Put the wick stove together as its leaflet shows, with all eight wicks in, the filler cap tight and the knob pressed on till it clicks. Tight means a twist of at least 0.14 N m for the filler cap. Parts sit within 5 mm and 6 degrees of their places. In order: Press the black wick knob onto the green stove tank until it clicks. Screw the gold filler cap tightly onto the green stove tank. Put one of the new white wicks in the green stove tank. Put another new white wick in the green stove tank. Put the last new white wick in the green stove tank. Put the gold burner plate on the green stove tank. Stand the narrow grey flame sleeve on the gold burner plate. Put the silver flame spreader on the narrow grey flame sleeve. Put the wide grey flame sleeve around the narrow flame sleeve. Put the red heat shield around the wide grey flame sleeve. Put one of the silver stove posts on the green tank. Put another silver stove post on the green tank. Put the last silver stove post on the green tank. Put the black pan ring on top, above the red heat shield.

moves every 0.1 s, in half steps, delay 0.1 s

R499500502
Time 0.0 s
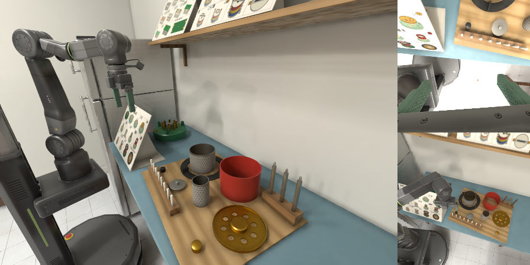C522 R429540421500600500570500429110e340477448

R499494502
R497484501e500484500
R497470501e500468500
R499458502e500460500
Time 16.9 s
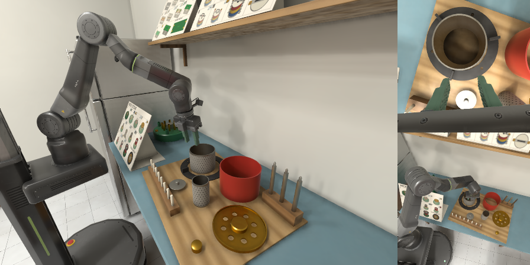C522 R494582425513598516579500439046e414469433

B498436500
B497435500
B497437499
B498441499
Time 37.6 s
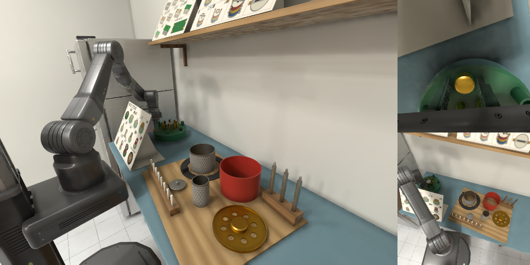C522 R425609537500600499465501594042e400487475

hold
hold
hold
hold
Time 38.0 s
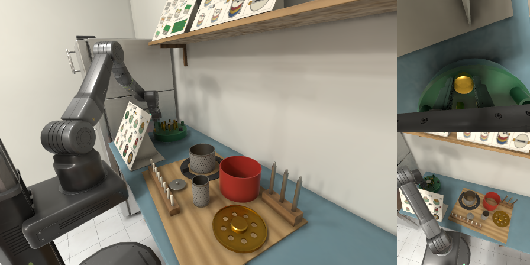C522 R425609538500600499465501594031e400487475

R499498496500512500500
R499498496500534500500
R499498496500560500500
R499498496500586500500
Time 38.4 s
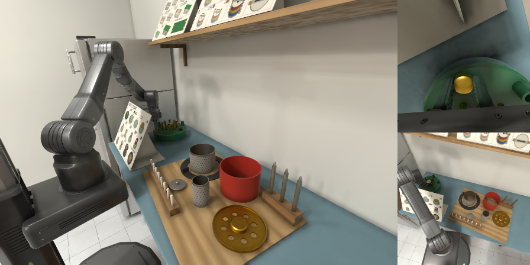C522 R425609538500600500489500599031e400487475

R499498496500602500500
R499498496500606500500
R499498496500608500500
R499498497500608500500
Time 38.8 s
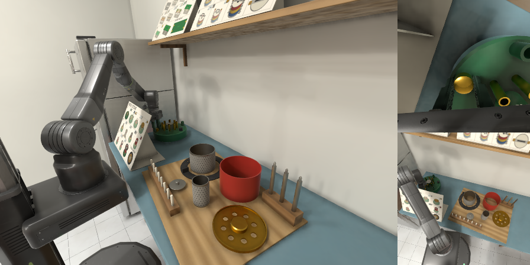C522 R425609537500600500563500578031e400487475

R501498498500606500500
R501498498500606500500
R501498498501606498500
R501498498501606498500
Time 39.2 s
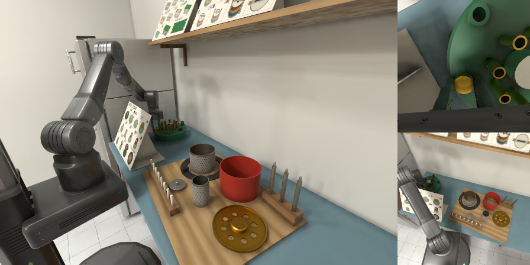C522 R425609537500600500600500508031e400487475

R501498498500606500500
R501498498500606500500
R501498498501606498500
R501498496501606498500
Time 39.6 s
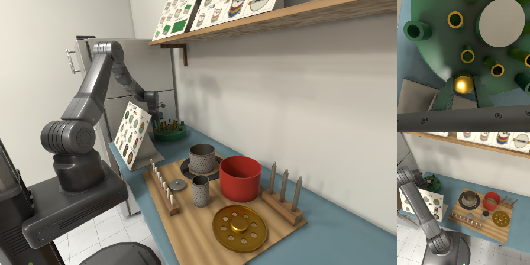C522 R425609537500600500575500434031e400487474

R501498496500606500500
R501498496500606500500
R501498496500606500500
R501498496500606500500
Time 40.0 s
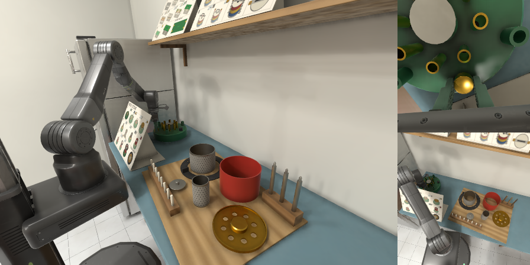C522 R424609538500600501504501400031e400487474

R501498496498606499500
R501498496498604499500
R501498496500594500500
R501498496500572500500
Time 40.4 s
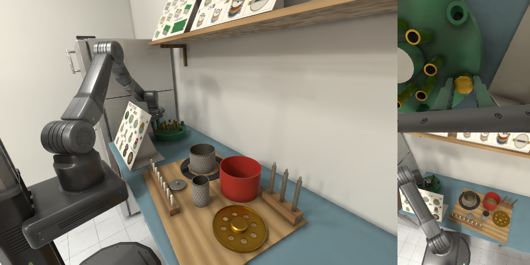C522 R425609538500600500433500425031e400487475

R501496496498546499500
R502496494498520499500
hold
R502496494500500500500
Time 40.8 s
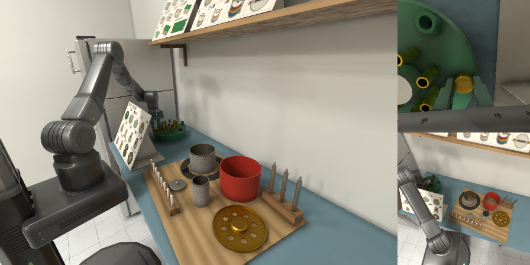C522 R425609538500600500419500441031e400487475

hold
hold
R501498498500500500500
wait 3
R501498498500500500500
hold
hold
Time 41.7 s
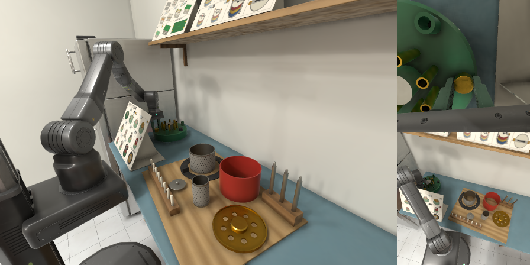C522 R425609538500600500419500442031e400487475

hold
R501498498500500500514
R501498498500500500512
hold
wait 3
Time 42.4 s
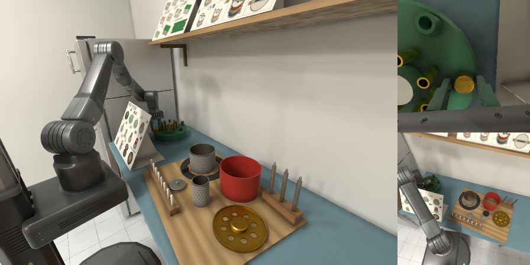C522 R425609538500600500419500442043e400487475

R499498497500494500500
R499498496500472500500
R499498496500450500500
R501496496500424500500
R501496496500404500500
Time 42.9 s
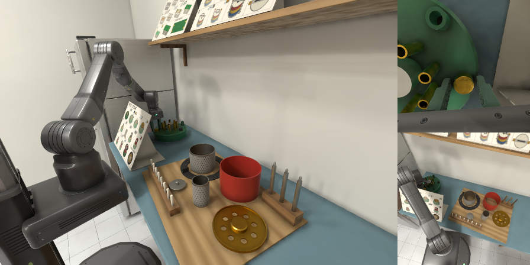C522 R425609537500600500438500422043e400487475

R501498498500396500500
R499498497500394500500
R499498497500394500500
R501498498500394500500
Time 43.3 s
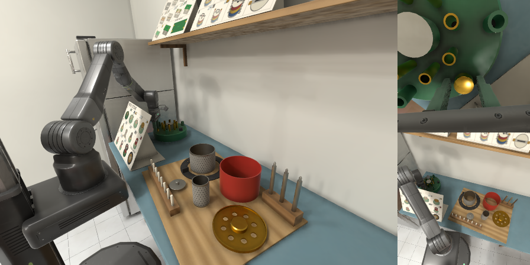C522 R425609537500600500512500401043e400487474

R501498498500394500500
R501498498500394500500
R499498497500394500500
R499498497500394500500
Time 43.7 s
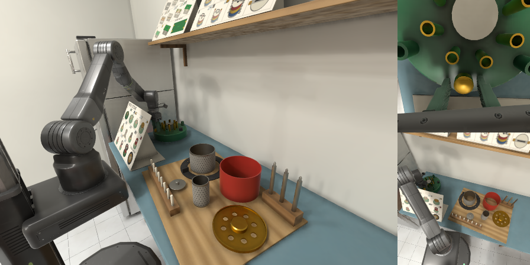C522 R425609537500600500580500440043e400487474

R499498497500394500500
R501498498500394500500
R501498496500394500500
R501498496500394500500
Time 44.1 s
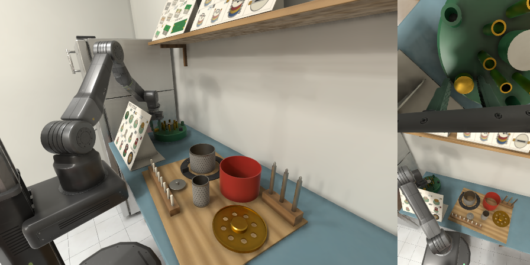C522 R425609537500600500599500516043e400487475

R499498497500396500500
R499498497500396500500
R501498498500394500500
R501498498500394500500
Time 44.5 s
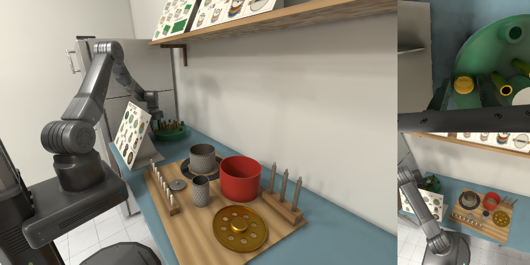C522 R425609537500600500565500576043e400487475

R501498498500394500500
R499498497500398500500
R499498496500418500500
R501498496502444501500
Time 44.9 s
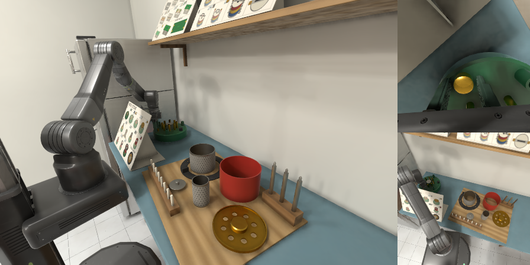C522 R425609537500600499491501600043e400487475

R501498498502472501500
R501498498500492500500
hold
R499498497500500500500
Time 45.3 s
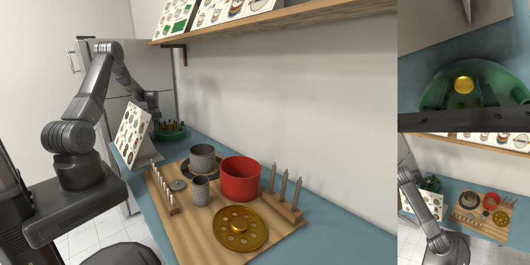C522 R425609537500600500465500594043e400487475

R499498497500500500476
hold
hold
hold
hold
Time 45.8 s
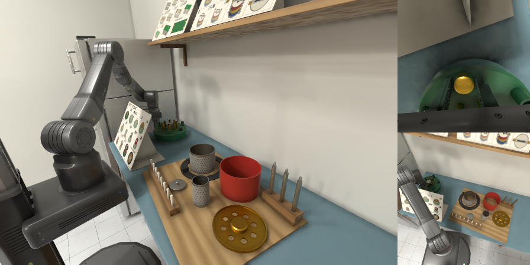C522 R425609537500600499465501594031e400487475

hold
R501498498500508500500
R501498498500536500500
R501498498502568501500
R501498498500592500500
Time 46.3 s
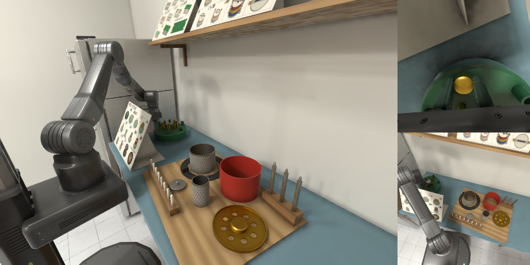C522 R425609537500600499484500599030e400487475

R501498498500604500500
R501498498501606498500
R501498498500608500500
R501498498500608500500
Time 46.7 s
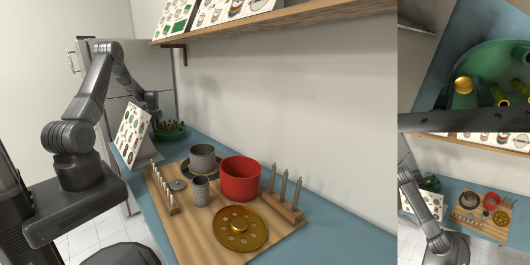C522 R425609537500600500557500582030e400487475

R501498498500608500500
R501498496500608500500
R501498496500608500500
R501498496500608500500
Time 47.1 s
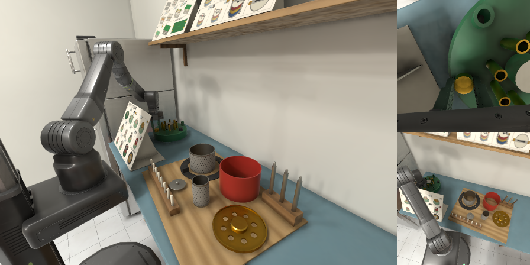C522 R425609537499600500599501513030e400487475

R501500496500608500500
R501500498500608500500
R501500498500610500500
R501500498500610500500
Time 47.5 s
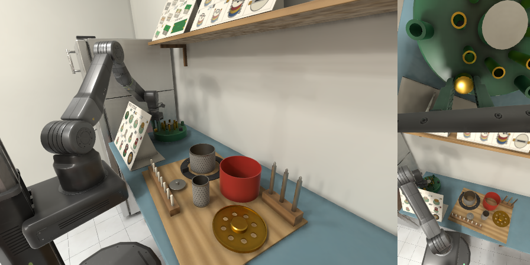C522 R425610537500600500583501445030e400487475

R501500498500606500500
R501500498500594500500
R501500498500582500500
R501500498500570500500
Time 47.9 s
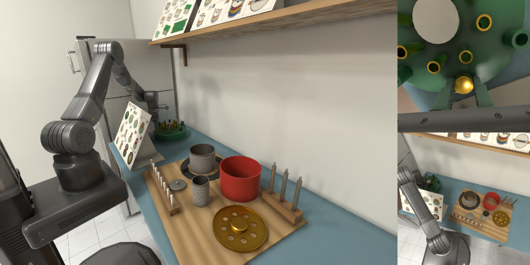C522 R425610537500600500513500401030e400487475

R501498498500562500500
R501498498500554500500
R501498498500548500500
R499498497500544500500
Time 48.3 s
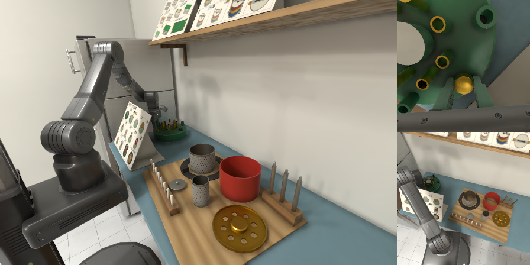C522 R425610537500600500470500405031e400487475

R499498497500536500500
R499498497500520500500
hold
hold
